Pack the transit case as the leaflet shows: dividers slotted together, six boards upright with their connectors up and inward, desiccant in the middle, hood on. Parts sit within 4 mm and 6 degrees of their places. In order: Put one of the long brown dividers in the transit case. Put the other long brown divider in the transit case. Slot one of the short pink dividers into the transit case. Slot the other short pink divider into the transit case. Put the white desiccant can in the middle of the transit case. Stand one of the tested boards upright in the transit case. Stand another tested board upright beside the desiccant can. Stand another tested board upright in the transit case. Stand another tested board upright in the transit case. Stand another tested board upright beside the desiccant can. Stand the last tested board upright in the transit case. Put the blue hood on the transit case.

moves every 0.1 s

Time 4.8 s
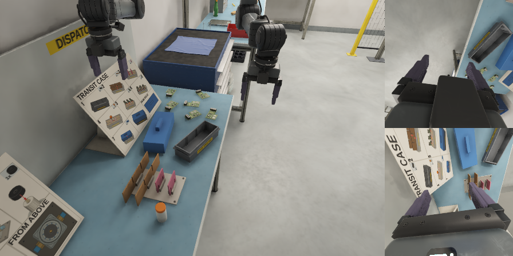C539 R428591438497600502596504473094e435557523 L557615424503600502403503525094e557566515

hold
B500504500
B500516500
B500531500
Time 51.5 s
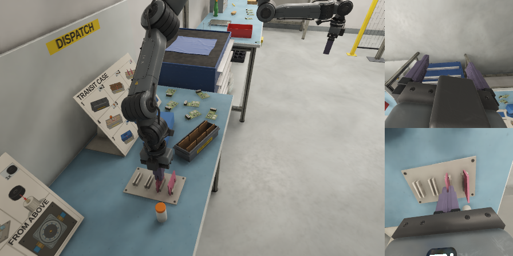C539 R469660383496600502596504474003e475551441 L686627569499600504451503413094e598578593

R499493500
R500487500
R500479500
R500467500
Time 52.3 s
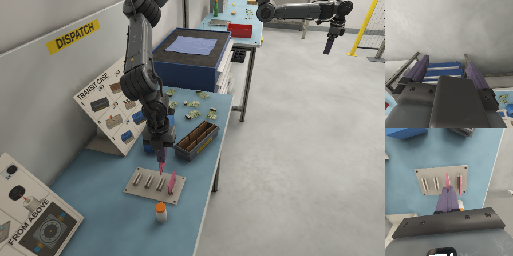C539 R473643390496600501599504487003e460545452 L686627569499600504451503413094e598578593

R519501530501483499500
R520500529500483500500
R520500530500483500500e489495516
R519500531501483500500
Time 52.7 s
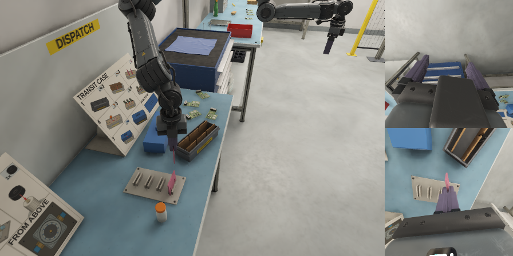C539 R481643403495600501599504513003e454544460 L686627569499600504451503413094e598578593

R519500529501483500500
R519500529500483499500
R519500530500483499500
R518500530500483500500
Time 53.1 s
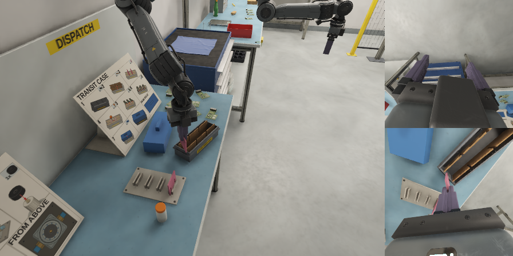C539 R489643416496600500592504538003e450542466 L686627569499600504451503413094e598578593

R519500530500483500500
R519500529500484500500
R520500529501484500500
R520501530501483500500
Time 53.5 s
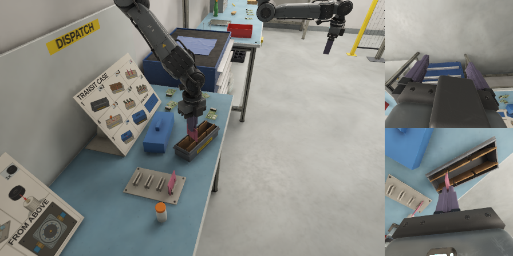C539 R497643428496600499579504561003e449541470 L686627569499600504451503413094e598578593

R519501529500483500500
R519500530500483499500
R518499528500484499500
R514502522500491500500
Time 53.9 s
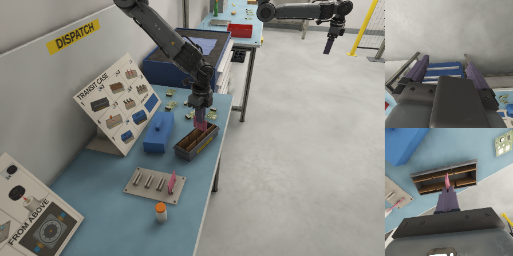C539 R505643440497600498562504578003e448541472 L686627569499600504451503413094e598578593

R510506515501497500500
R505507508
R501506503
hold
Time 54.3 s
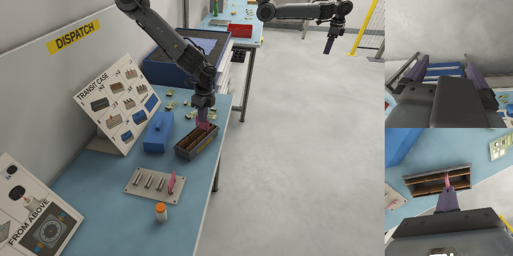C539 R506646444496600499562503579003e449543473 L686627569499600504451503413094e598578593

R500501500
hold
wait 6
R500501499499500500500
R501503498
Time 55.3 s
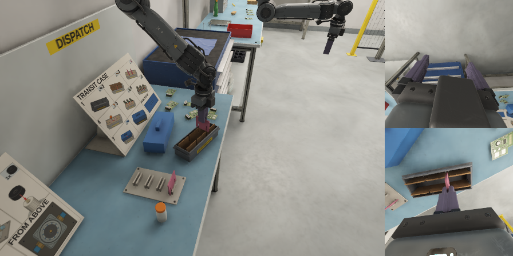C539 R506646443497600498562504579003e449543473 L686627569499600504451503413094e598578593

R500504499
R500504499
R499504500
R500504500
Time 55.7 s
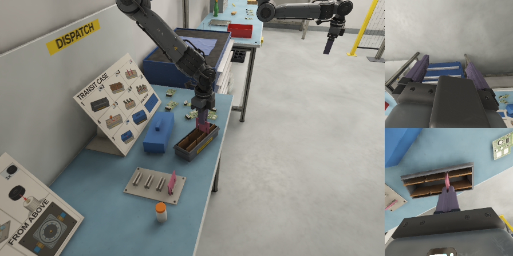C539 R506648443497600498562504579003e449543473 L686627569499600504451503413094e598578593

hold
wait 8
R500500501
R500501501
R500502501
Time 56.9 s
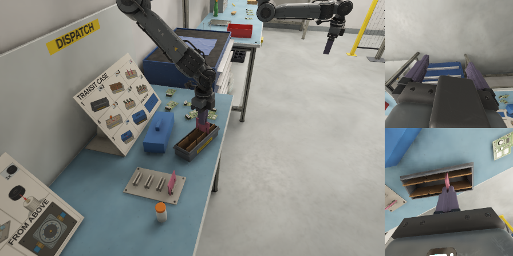C539 R507649443497600498562504579003e449544473 L686627569499600504451503413094e598578593

R500503500
R500504500
R500504500
R500504499
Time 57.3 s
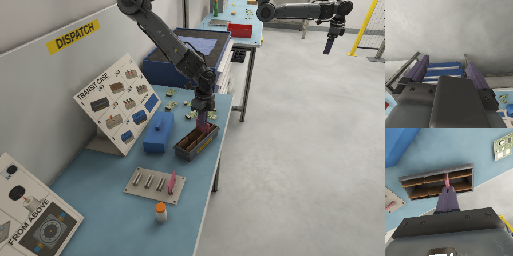C539 R506650443497600498562504579003e450544473 L686627569499600504451503413094e598578593

R500505499
R500505500
R500504500
hold
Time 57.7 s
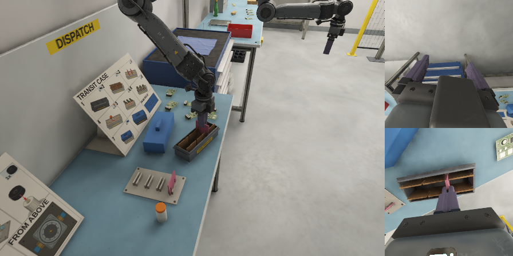C539 R506652443497600498562504579003e450545473 L686627569499600504451503413094e598578593

hold
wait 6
R500502500
R500504500
R500505500
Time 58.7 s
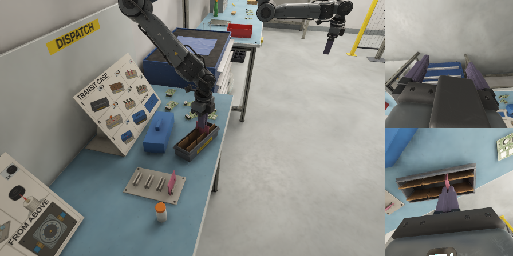C539 R506653443497600498562504579003e451546473 L686627569499600504451503413094e598578593

R500505500
R501505500
R501504500
hold
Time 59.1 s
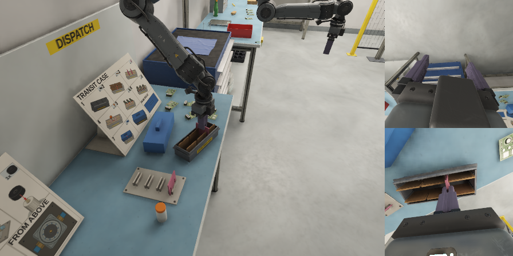C539 R507655443496600498562504579003e452547473 L686627569499600504451503413094e598578593

R500501500
hold
hold
R500504500
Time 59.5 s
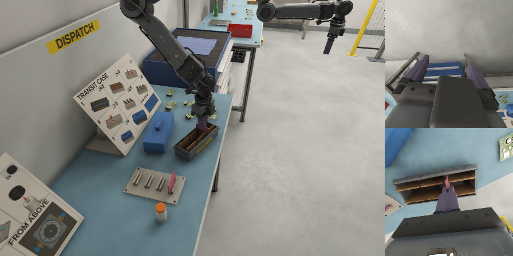C539 R507656443497600498562504579003e452547473 L686627569499600504451503413094e598578593

R500508500
R500509500
R500508500
R500507500
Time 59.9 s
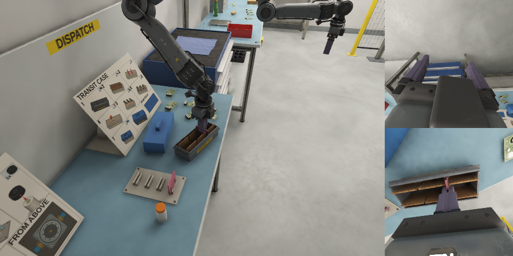C539 R507660443497600498562504579003e453548473 L686627569499600504451503413094e598578593

R500505500
R499504500
R499504500
hold
hold
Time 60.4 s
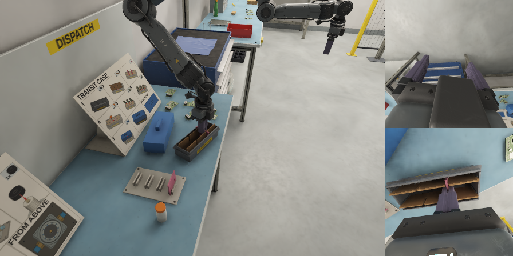C539 R507661443497600498562504579003e454549473 L686627569499600504451503413094e598578593

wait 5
R499504501
R499505500
R499506500
R499507500
hold
R499508501
R500509501
R500510501
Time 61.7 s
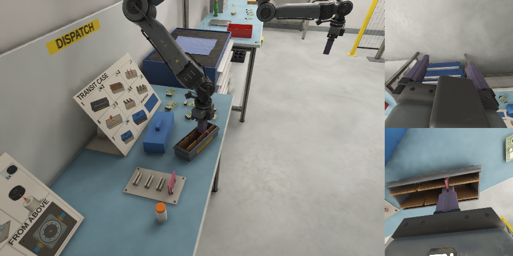C539 R507661443497600498562504579003e454549473 L686627569499600504451503413094e598578593

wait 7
R500507501
R500505500
R500502500
R500500500499500500515
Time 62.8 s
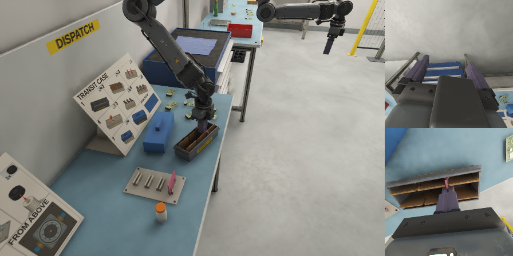C539 R507661443497600498562504579003e453549473 L686627569499600504451503413094e598578593

R500500500499500500511
hold
hold
hold
